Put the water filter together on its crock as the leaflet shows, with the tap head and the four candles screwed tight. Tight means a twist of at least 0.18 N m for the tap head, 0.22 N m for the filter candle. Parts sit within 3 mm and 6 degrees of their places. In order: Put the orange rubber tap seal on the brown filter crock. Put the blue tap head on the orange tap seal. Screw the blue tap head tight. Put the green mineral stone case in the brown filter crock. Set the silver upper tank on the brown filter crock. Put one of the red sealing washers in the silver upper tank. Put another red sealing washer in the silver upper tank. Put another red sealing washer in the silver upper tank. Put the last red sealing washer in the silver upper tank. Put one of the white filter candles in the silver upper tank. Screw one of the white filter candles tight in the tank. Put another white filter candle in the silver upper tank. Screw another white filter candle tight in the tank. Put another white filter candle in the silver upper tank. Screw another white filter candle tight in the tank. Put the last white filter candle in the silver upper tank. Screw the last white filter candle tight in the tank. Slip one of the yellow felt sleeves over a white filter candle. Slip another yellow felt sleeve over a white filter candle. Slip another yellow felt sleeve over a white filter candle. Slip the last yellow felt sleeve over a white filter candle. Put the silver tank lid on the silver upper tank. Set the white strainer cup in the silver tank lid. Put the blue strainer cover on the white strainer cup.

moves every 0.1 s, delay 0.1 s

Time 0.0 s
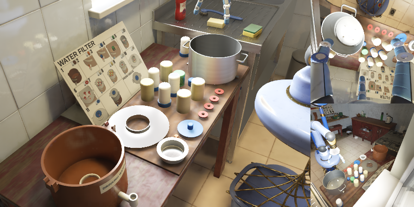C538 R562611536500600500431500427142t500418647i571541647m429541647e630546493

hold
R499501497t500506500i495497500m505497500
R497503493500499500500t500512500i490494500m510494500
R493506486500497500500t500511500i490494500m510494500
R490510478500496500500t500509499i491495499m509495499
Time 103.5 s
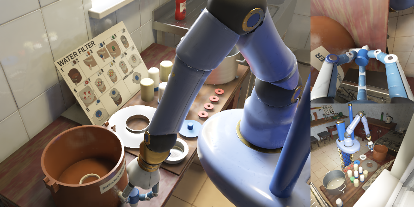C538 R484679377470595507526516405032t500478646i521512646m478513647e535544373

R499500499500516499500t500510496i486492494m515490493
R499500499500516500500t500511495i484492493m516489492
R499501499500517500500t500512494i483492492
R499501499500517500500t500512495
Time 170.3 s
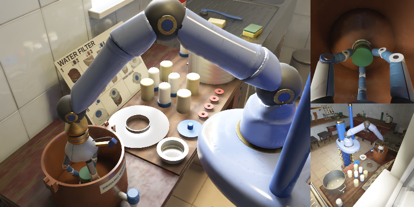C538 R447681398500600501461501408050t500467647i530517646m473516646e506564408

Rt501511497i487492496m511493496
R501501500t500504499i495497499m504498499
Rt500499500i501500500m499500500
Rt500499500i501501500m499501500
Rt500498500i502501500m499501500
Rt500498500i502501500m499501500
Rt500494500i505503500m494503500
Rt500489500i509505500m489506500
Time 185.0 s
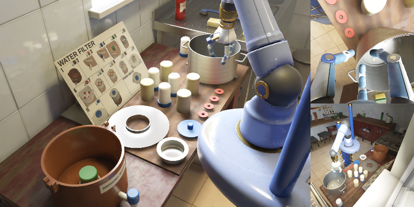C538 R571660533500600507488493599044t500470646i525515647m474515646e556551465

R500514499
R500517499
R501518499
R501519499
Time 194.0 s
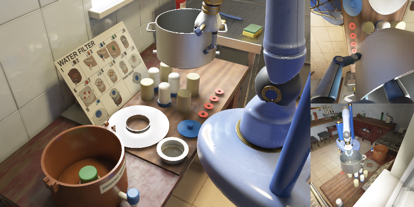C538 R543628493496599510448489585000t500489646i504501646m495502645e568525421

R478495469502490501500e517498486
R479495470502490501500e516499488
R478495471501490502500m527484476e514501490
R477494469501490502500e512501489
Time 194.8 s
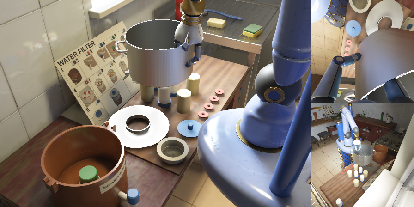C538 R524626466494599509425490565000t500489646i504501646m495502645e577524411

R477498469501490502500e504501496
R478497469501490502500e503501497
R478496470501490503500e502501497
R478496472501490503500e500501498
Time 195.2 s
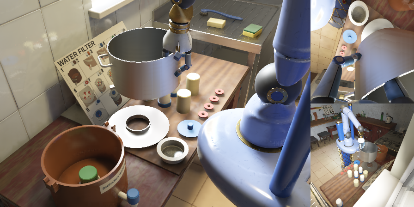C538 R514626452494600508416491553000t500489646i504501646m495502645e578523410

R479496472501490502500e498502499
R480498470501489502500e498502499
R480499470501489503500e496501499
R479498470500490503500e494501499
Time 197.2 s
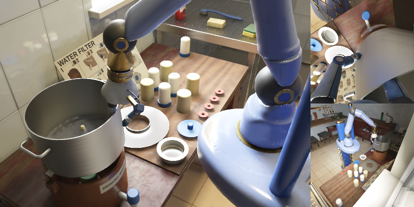C538 R476632400491600503401492493000t500489646i504501646m495502645e551528406

R500498500
R500498500499499504500m526484477
R500498500498499504500
hold
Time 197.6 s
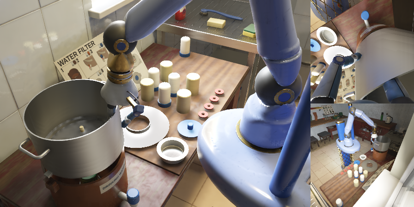C538 R476633400490599502401490493000t500489646i504501646m495501645e551528407

hold
R500498500499500503500i472485475
R500499500
R500500501499500504500
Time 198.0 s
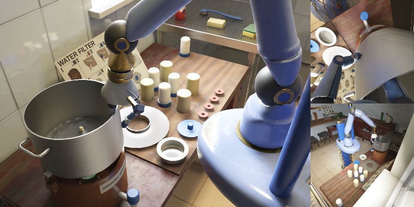C538 R476633400490599500401490493000t500489646i504501646m495501645e551528407

R500501501t500525484m526485477
R500501502499499503500
R500502502499499503500
R500504501499499504500
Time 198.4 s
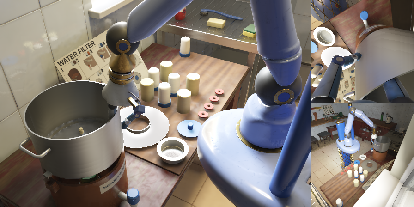C538 R476635400488599499401488492000t500489646i504501646m495501645e551528407

R501504501
R501503501
R500502502499499503500
R500501501
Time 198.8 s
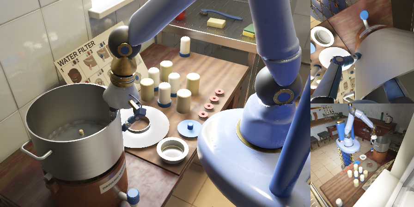C538 R476637401487599498401487491000t500489646i504501646m495501645e550528408

hold
R500498500500500503500
hold
hold
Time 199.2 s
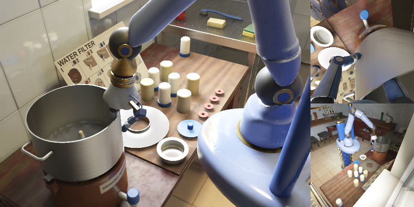C538 R476638401487599498401486491000t500489646i504501646m495501645e550529408

hold
R501498499
R501499499
hold
R501500500
R501501500
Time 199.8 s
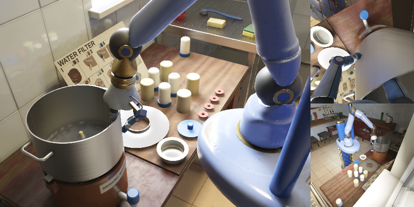C538 R476638401487599498401486491000t500489646i504501646m495501645e550529408

R500502500
R500502500
R500502501
R500502501
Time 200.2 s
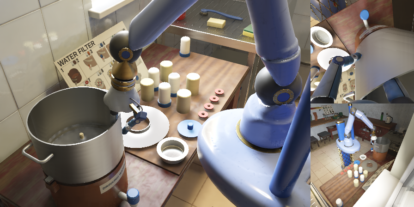C538 R476640401487599498401487491000t500489646i504501646m495501645e549529408

R500502501
R500501500
R500501500
hold
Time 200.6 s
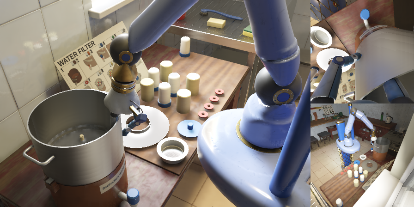C538 R476642401487599498401486491000t500489646i504501646m495501645e547529408

R501500500
hold
hold
R500502500499500500500t500519489i478488483m520488484
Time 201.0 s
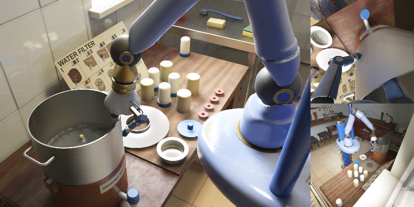C538 R476642401486599498401486491000t500489646i504501646m495501645e547529408

Rt500507497i492496495m507495496
Rt500499500i501500500m499500500
Rt500495501i503502501m496502501
Rt500495501i503503500m496503500
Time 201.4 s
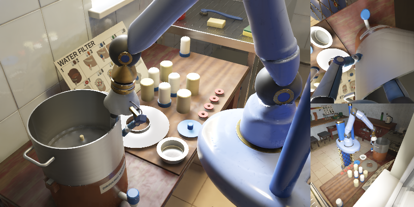C538 R476642401487599498401487491000t500491645i504500645m495501645e547530408

Rt500496500i503502500m497502500
Rt500494500i508505500m493505500
Rt500489500i516510500m487509501
Rt500485501i522514500m480513501
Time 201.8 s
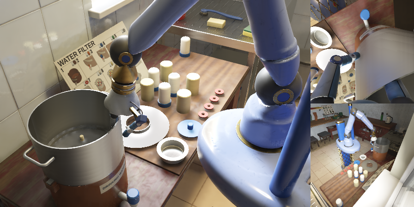C538 R476643401487599497401487491007t500484646i508503646m491504645e547530408

Rt500485500i524515499m477514500
Rt500491500i520512498m481512499
Rt500497500i513508499m487508499
hold
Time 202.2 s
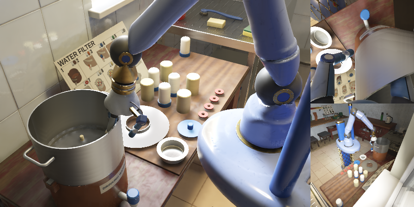C538 R476643401487599497401487491056t500467646i533519645m468519645e547530408

Ri501501501m498501501
Ri498499501m502498501
Ri495497501m504497501
Ri494496501m506496501
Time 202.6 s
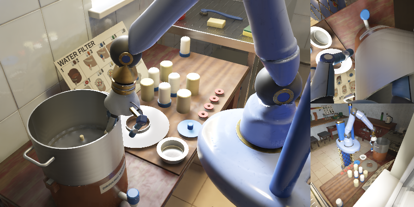C538 R476643401487599497401486490064t500467647i538522645m463522646e547530408

Ri493496501m506495501
Ri494496501m506495501
Ri495497501m505496500
Rm504497500
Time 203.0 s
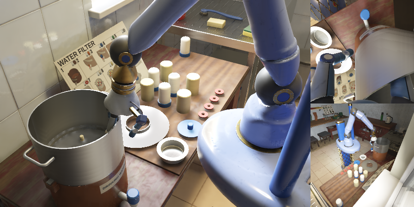C538 R476643401487599497401487490053t500467647i530518646m470517647e547530408

Ri497498500m503498500
R501499500
R501497500
R501494500
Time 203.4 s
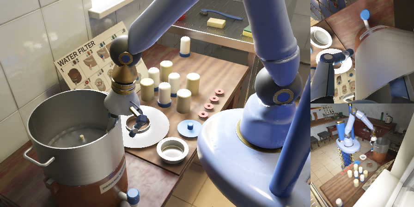C538 R476643401487599497401487490048t500467647i527516647m473516647e547530408

R500488501
R499483501i501500500m499501500
R499479500
R500476500
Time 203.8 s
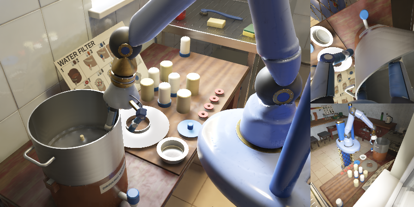C538 R476637401486599497401486491048t500467647i527516647m473516647e550529408

R499471500501500499500
R500467500501500498500
R501462501500501497500
R505460505500502495500
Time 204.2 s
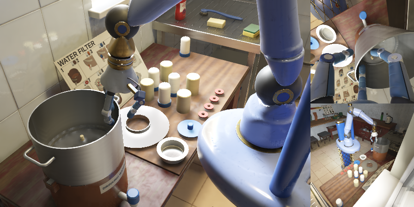C538 R476623401488599498401488491049t500467647i528516647m472516647e556527408

R516471515501504495500
R526485525501506496500
R532497531500508497500
R534502533500508497500
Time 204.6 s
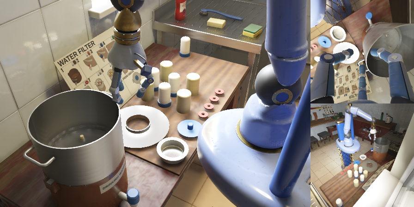C538 R484613409493600499400493498049t500467647i528516647m472516647e563525408

R532504533500508497500
R532505534500508497500
R531507534500508497500
R530509533501508497500
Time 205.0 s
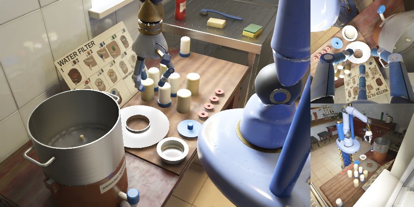C538 R498615424496600499401496510049t500467647i528516647m472516647e573524408

R530510533501508497500
R531511533501508498500
R531514532501508498500
R529517530500507498500
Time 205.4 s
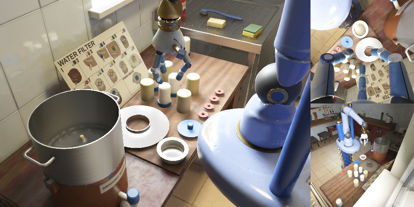C538 R511619438499600500402499522049t500467647i528516647m472516647e579524408

R527521532500507499500
R527523533501507499500
R527524530501506499500
R527523527501506499500
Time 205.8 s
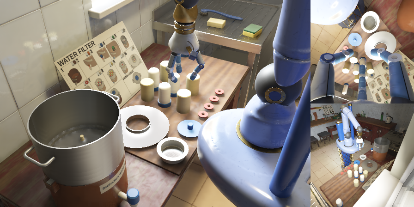C538 R523629452500600499405501532049t500467647i528516647m472516647e578524410

R528524527501506500500
R527525526501506500500
R526527527501506500500
R524528529501506499500
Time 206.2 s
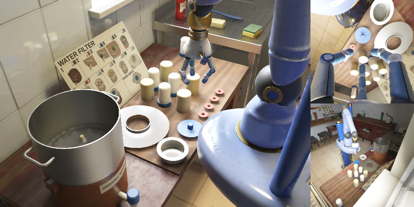C538 R535640464500600499409501541049t500467647i528516647m472516647e573524414

R522528528501506499500
R520529525501505500500e475510525
R517531521501504500500
R512533516501503500500
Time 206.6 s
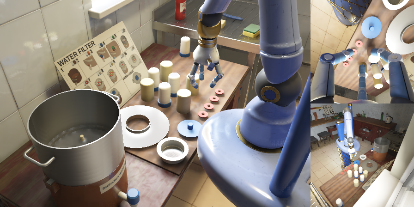C538 R544653475500600499412501548049t500467647i528516647m472516647e562527425

R508534511501502500500
R504534507
R501532503
R499531500501500500500
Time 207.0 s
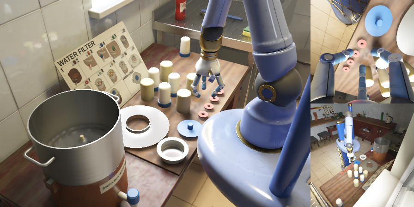C538 R547668480501600499413501550049t500467647i528516647m472516647e553534438

R499527499
R501523499
R501515499
R500509499
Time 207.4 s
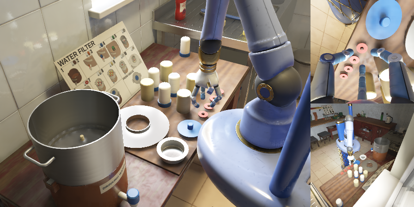C538 R548679479501600500414501550049t500467647i528516647m472516647e550540449

R500504500
hold
hold
hold
hold
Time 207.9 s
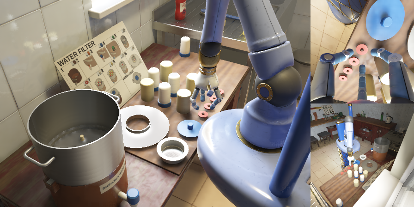C538 R547680479501600500413501550049t500467647i528516647m472516647e550542451

R500500500
R500501500
hold
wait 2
R500501500
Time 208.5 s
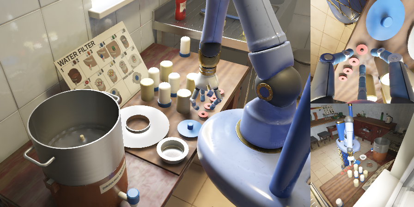C538 R547681479501600500413501550049t500467647i528516647m472516647e550542451

R501502499
R501505500
R501508500
R500510500
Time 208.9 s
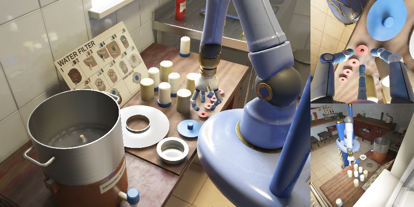C538 R548682479501600500414501550049t500467647i528516647m472516647e550543452

R499511501
R499512501
R499513500
R500512500
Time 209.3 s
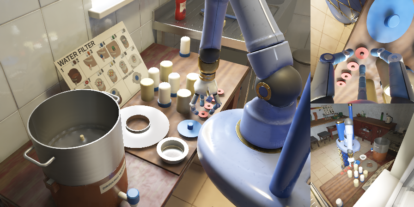C538 R547688480501600500413501550049t500467647i528516647m472516647e550546457

R500510500
R500507499
R501503500
R501501500
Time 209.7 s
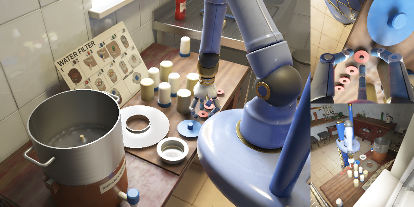C538 R547692479501600500413501550049t500467647i528516647m472516647e550550461

hold
hold
R501500500
R501501501
hold
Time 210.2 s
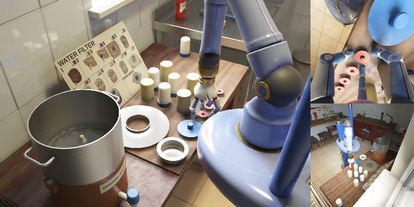C538 R548692480501600500413501550049t500467647i528516647m472516647e550550461

R500501500500501500500
hold
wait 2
Rt500505500i495498500m505497500
hold
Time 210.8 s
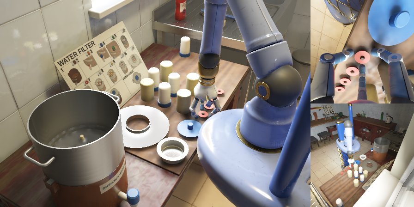C538 R548692480501600500414501551049t500467647i528516647m472516647e550551462

Rt500505500i495498500m505497500
Rt500505500i495497500m505497500
Rt500505500i495497500m505497500
Rt500501500i499499500m502498500
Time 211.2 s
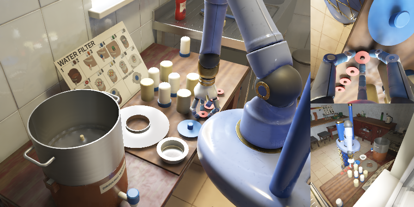C538 R548692480501600500414501551037t500473647i523514647m478513647e550551462

Rt500504499i495497498m505497498
Rt500507497i491494496m509495496
Rt500510496i488493494m512493494
hold
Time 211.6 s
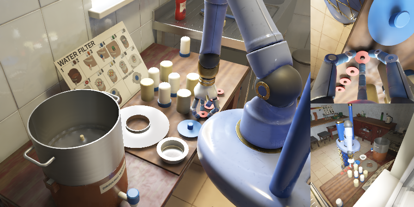C538 R548692480501600500414501551034t500475647i522513647m479512647e550551462

Rm511494495
R500499500m511495495
R500497500i489493495
R500495500
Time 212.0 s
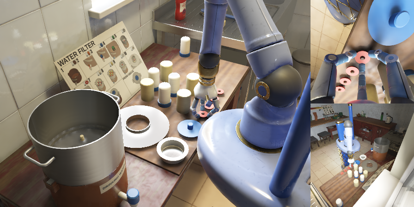C538 R548692480501600500414501551033t500475647i522513646m479511646e550550462

R500493500
R500490500
R500485500
R501477500m511496495
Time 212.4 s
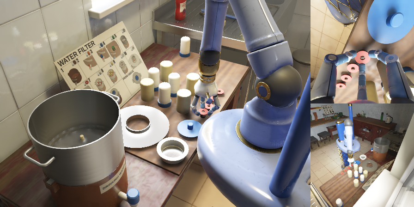C538 R548688480501600500414501551033t500475647i522513646m480511646e550548459

R501467500
R501460499
R499454499
R496453498500499500500
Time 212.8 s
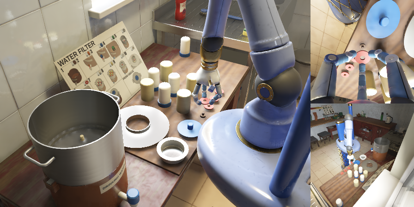C538 R548673479500600500414500551033t500475646i522513646m480512646e552539447

R491454495500497499500
R486458491499495499500
R481462487499493499500
R476466484499491499500
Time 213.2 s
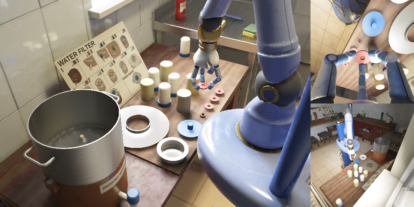C538 R544653476500600500411500546033t500475646i522513646m480512646e559529429

R470470482499489500500m511497496
R466472481500488500500
R466472479500488500500
R466473478499488500500
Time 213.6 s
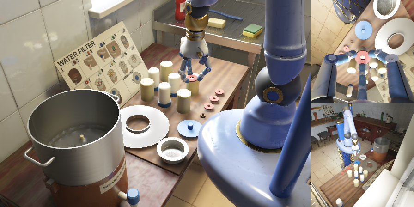C538 R531640468501600501405501531033t500476646i522513647m480512646e566526419

R467475478499488500500
R467476478499488500500
R467475478499488500500
R466475478499488501500
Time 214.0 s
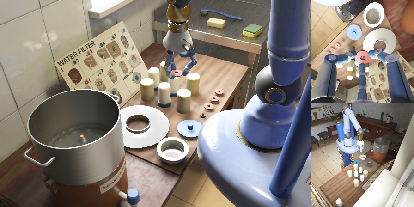C538 R516629458501600501401501513033t500476646i522513647m480512646e569525414

R465477479499488501500
R463479479499487500500
R462482479500487500500
R462485479500487501500
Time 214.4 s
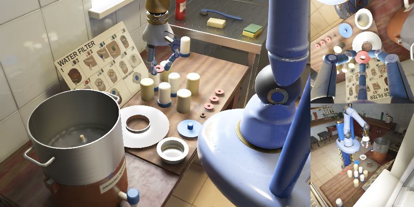C538 R501619449501600500400501494033t500476646i522513647m480512646e567525413

R463486477499486501500
R463489476499486500500
R462492476500486500500
R462494475500486501500e474507496
